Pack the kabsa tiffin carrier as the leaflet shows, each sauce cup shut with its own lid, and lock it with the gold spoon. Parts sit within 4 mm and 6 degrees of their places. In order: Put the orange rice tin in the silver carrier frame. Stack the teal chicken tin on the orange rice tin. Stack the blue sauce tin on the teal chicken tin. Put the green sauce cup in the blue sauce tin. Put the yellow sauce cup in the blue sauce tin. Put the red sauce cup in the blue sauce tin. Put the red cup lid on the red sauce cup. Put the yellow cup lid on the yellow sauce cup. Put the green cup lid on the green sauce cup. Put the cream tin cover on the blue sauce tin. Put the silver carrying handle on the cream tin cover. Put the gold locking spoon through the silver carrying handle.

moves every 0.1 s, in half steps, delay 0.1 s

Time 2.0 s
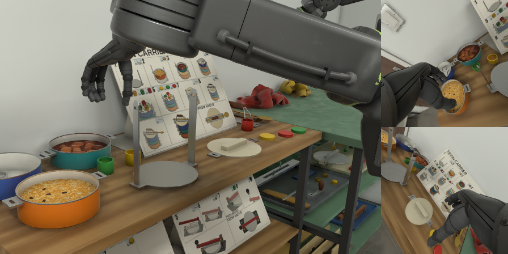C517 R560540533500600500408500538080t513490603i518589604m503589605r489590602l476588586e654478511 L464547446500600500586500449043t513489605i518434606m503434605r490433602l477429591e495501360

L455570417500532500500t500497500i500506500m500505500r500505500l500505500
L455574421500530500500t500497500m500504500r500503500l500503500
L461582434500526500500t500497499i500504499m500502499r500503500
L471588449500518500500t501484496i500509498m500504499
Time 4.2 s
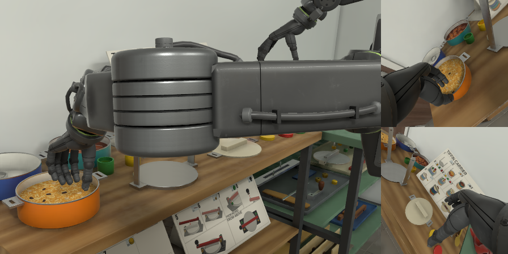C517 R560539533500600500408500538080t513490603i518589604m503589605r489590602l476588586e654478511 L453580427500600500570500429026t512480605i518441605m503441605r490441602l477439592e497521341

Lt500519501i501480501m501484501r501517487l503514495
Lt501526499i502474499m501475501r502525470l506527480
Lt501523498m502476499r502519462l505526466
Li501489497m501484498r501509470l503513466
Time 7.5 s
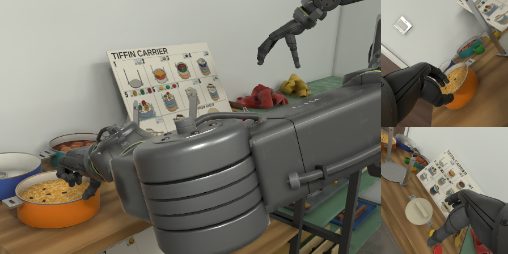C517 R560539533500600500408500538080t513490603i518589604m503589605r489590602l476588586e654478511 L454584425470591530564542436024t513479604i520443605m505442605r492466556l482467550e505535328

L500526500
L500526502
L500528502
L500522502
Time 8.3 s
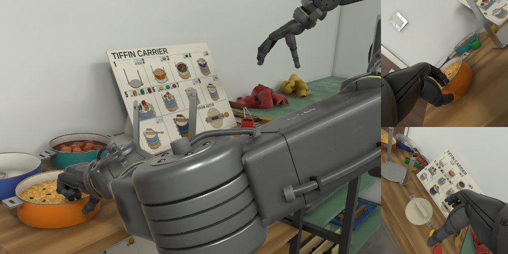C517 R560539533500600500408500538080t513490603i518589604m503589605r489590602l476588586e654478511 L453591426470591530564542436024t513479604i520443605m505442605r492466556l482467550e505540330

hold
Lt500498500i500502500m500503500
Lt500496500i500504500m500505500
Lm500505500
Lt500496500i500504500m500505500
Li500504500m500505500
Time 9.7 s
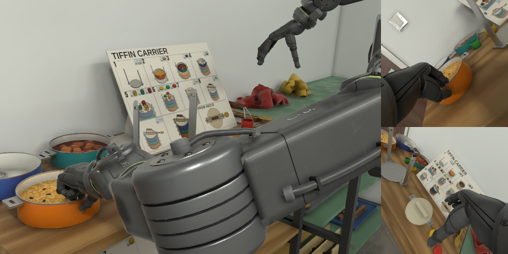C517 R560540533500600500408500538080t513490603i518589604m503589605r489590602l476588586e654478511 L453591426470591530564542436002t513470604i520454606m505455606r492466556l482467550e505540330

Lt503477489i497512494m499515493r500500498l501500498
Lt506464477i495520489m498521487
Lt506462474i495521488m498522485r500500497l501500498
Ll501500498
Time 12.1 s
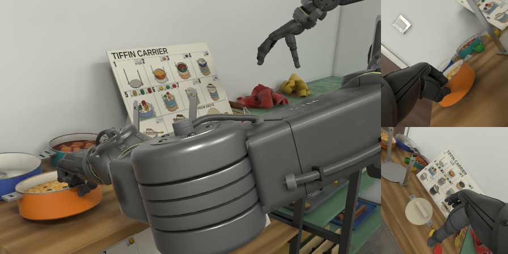C517 R560539533500600500408500538080t513490603i518589604m503589605r489590602l476588586e654478511 L453585426470591530564542436000t513465603i520455605m506456606r491465547l482465543e505535328

hold
L502496500504500503500
L502494500505500505500
L502496498509500509500t504466477m497523483r500499500
L502496498512500512500
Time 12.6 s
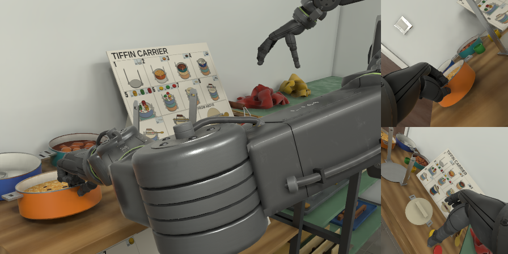C517 R560539533500600500408500538080t513490603i518589604m503589605r489590602l476588586e654478511 L453584426469590531564544436000t513465603i520455605m506456606r491465547l482465543e505536328

L505496497516500516500
L505494497518500517500
L505494497518500519500m497524482
L505496497518500517500t507467478m497525480
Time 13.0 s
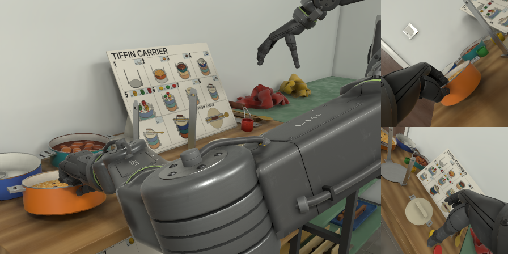C517 R560539533500600500408500538080t513490603i518589604m503589605r489590602l476588586e654478511 L453584426462585538560553440000t511465602i520456605m506455607r491464547l482465543e507540326

L505496497518500517500
L505496497518500517500
L504496499518500517500t513467479i496516491m496527479
L504498499516500516500t517467479i497512493m496527479
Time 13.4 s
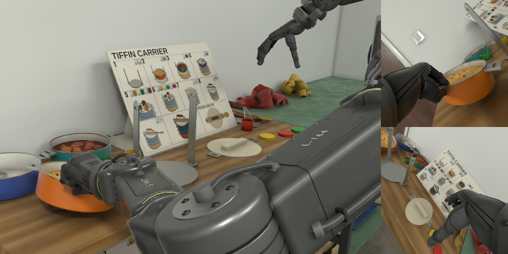C517 R560539533500600500408500538080t513490603i518589604m503589605r489590602l476588586e654478511 L453584426455577545555563445000t503463601i518463602m506456606r491464547l482465543e511547325

L504498499514500514500i498509495m496526479
L503498496t517466477i497512493m496524483
hold
L502498498504500503500
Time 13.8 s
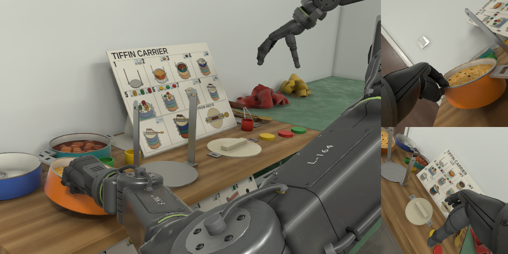C517 R560539533500600500408500538080t513490603i518589604m503589605r489590602l476588586e654478511 L453584426450571549551570450000t500459599i517466601m506456606r491464547l482465543e514552324

Lt518479486m496521485
L502500498500500500500t516487492i499503499m498513491
L502502500498500500500i500500501
Lm498512491
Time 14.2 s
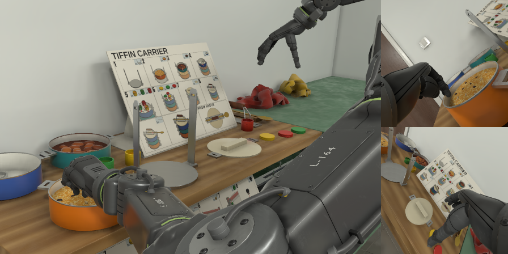C517 R560539533500600500408500538080t513490603i518589604m503589605r489590602l476588586e654478511 L453584426450570550550571451000t500444591i515477595m505465601r491464547l482465543e515553324

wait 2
Lt516486491i499501500
Lt516486490i499501499
Lt516489493i500499500m498511492
Lt515494498i501496502m499508495l500500501
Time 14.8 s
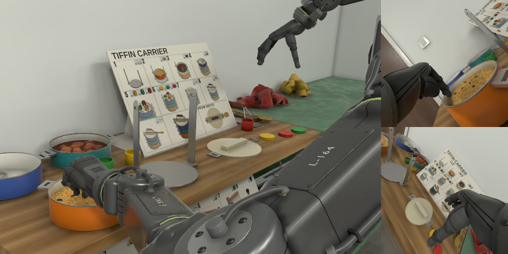C517 R560539533500600500408500538080t513490603i518589604m503589605r489590602l476588586e654478511 L453584426450571550550571450000t500444592i514476596m505465601r491464547l482465543e514553324

Lt516488493i501499501m498511492
Lt516486490i500502499m498513490
Lt516486490
Lt516487491m498512491
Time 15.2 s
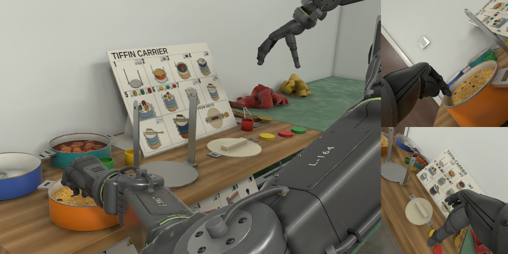C517 R560539533500600500408500538080t513490603i518589604m503589605r489590602l476588586e654478511 L453584426450571550550571450000t500443592i515475596m505465601r491464547l481465543e514553324

hold
Lm498512491l500500499
hold
hold
Lt516487490
hold
hold
hold
Lt516487491
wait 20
L500494498498502498500t514486490
L500488500497506495500t514492495i501496502m499507495r500500501l501500501
L498480500491512493500t510509506i504481508m500494501r500502503l501502502
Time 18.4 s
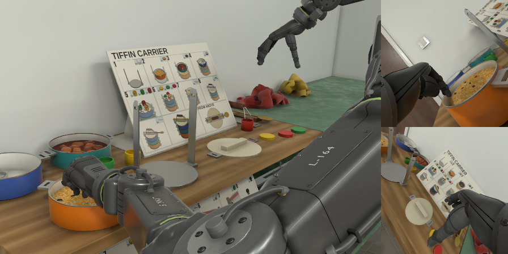C517 R560539533500600500408500538080t513490603i518589604m503589605r489590602l476588586e654478511 L453584426450571550550571450000t500443592i515476596m505465601r491464547l481465542e514553324

L498474502486518488500t510531512i506468509m502480504r500503505l501501504
L496468501482522485500t509535512i504470507m502477504r500501504l500501506
L495468503478526483500t508534511i501480502r500500503
L495474505478528485500t510522505m499489501r500500502
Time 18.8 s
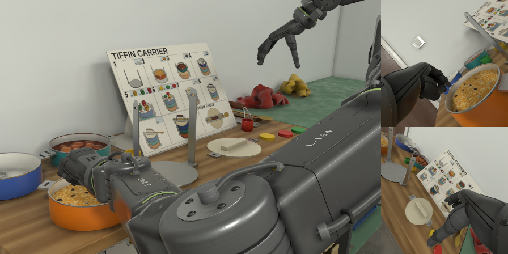C517 R560539533500600500408500538080t513490603i518589604m503589605r489590602l476588586e654478511 L453581426457576549549565443000t500452595i519453604m506457602r492467551l482467545e511545324

L495478505477530489500t505509501r500500502
L499482508479532493500i500499500l501500501
L499486508478534495500r500500502
L501488510478536497500
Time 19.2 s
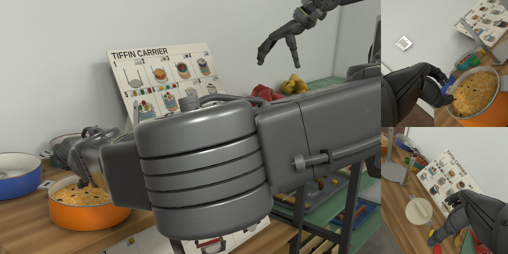C517 R560539533500600500408500538080t513490603i518589604m503589605r489590602l476588586e654478511 L453578427471585545543553427028t512481604i519440605m506440605r492466554l482467549e505528327

L501490510478536499500
L500494512478534499500
L500498514476534499500
L502500514476534499500e481442574
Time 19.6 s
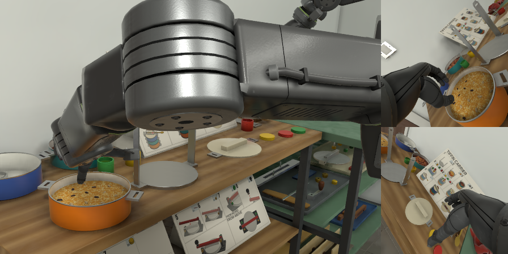C517 R560539533500600500408500538080t513490603i518589604m503589605r489590602l476588586e654478511 L453576430482590539525542413030t512482604i520440605m505440605r492466555l482467550e500511337

L502502514476536499500
L504502515478536497500e485476563
L506504515478536497500e486486559
L506504515478536499500
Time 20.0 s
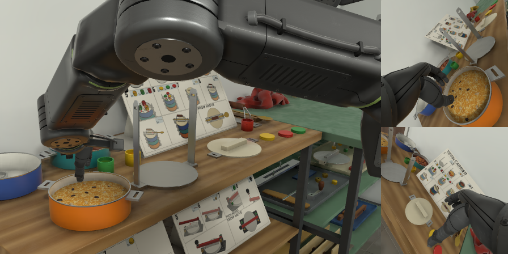C517 R560539533500600500408500538080t513490603i518589604m503589605r489590602l476588586e654478511 L453577432490595529506530405030t512482604i520440605m505440605r492466555l482467550e497503349

L506506515478534499500e488502555
L506504515478534499500e489510553
L506502515478534499500
L506502515478536499500e489520553
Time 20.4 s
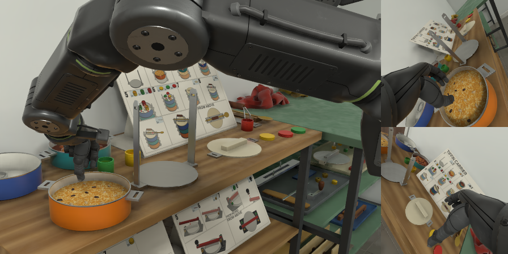C517 R560540533500600500408500538080t513490603i518589604m503589605r489590602l476588586e654478511 L454578434496598518486518403030t512482604i520440605m505440605r492466555l482467550e495502358

L506504517480536499500
L504506515480532497500e489530549
L504504513482528497500
L503502508486522498500e495526534
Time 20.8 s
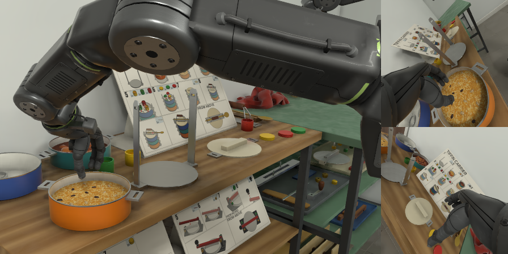C517 R560540533500600500408500538080t513490603i518589604m503589605r489590602l476588586e654478511 L455578437499600508469507405030t512482604i520440605m505440605r492466555l482467550e494505367

L503500506492514501500
L502500502496508501500
hold
hold
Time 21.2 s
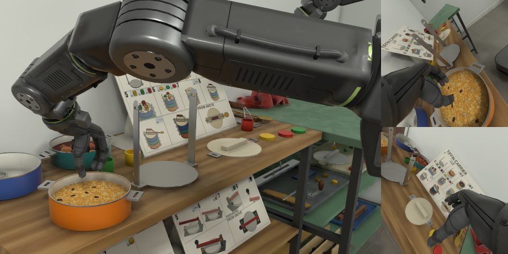C517 R560540533500600500408500538080t513490603i518589604m503589605r489590602l476588586e654478511 L455579438500600500457500410030t512482604i520440605m505440605r492466555l482467550e493508371

hold
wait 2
Lt500501500i500497500m500499500
Lt500513502i501484500m500491501r500501504l500501501
Lt500530498i500467494m500476498r499492525l500501513
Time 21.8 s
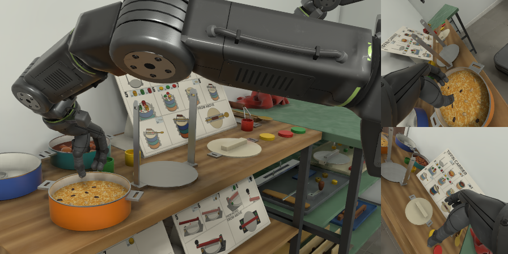C517 R560540533500600500408500538080t513490603i518589604m503589605r489590602l476588586e654478511 L455579438500600500456500410031t512483604i520438605m505439605r492466555l482467550e493509371

Lt500541489i498460488m499461491r496461541l497484533
Lt500536484i497466485m498463488r498434532l493448533
Lt499522487m498472487r499435510l490430508
Lt501509493l494446490
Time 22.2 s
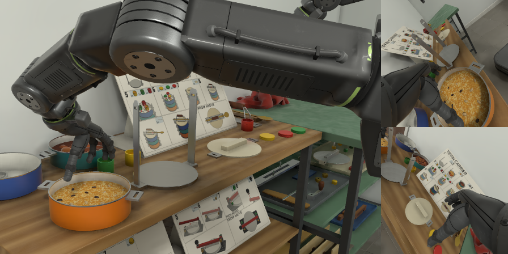C517 R560540533500600500408500538080t513490603i518589604m503589605r489590602l476588586e654478511 L455579438500600500456500410080t512526594i518394593m504399597r489420599l478437589e493509371

Lt501503496r501484493l499475485
Lr500491494l501492492
L500500498t500496503i500505504m500505504r500501501l502500500
L502504498e498512498
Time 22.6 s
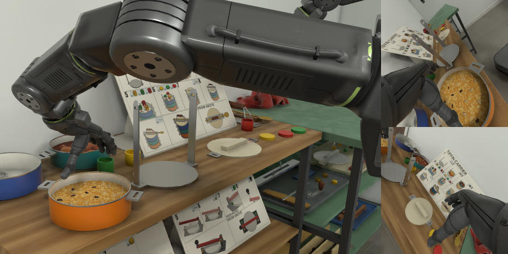C517 R560540533500600500408500538080t513490603i518589604m503589605r489590602l476588586e654478511 L455579438500600500456500410080t513531589i517390590m503389591r490391589l474397572e493509371

L502512498t500496504i500505504m500505504
L502520498i500501500m500501500
L502526500t500494504i500504502m500502501e496528499
L502530498t500501500i500501501
